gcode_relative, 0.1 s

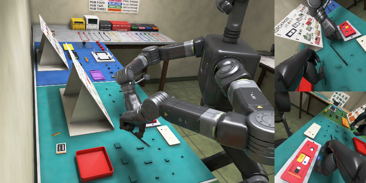R 333 104 9, -18 -13 -97, -50 87 -2, 15, tips 17 26 107, 17 68 108, 6 43 74, -10 40 66, -21 39 59. L 344 308 85, 0 0 -100, -72 69 0, 6, tips 18 -32 107, 18 -63 107, 6 -43 74, -10 -40 66, -21 -39 60. Base. Camera 306 993 634, 6 -88 -47, -99 -13 12

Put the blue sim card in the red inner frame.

T1 G91 G1 X0.1 Y-0.4 Z-1.4 A0.0 B0.0 C0.0 S15.4
T2 G91 G1 X0.0 Y0.0 Z0.0 A0.0 B0.0 C0.0 S6.3
